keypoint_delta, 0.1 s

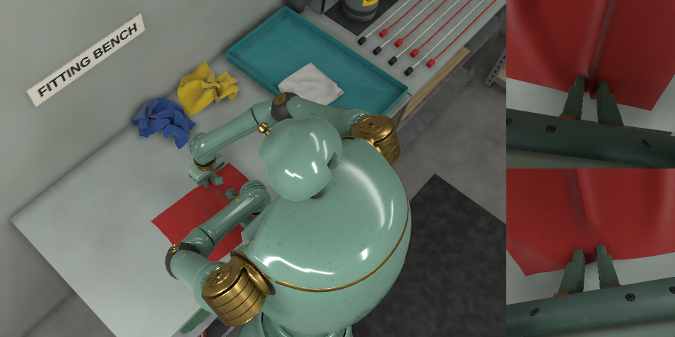R -136 1556 832, 2 100 -2, -72 0 -70, 17. L 9 1556 679, -2 100 2, 72 0 70, 18. Base. Camera 2330, 1 87 49, 100 -1 0

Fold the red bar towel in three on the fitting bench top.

R500502498497499496503499502 L500503500497500496503499502 B500500500
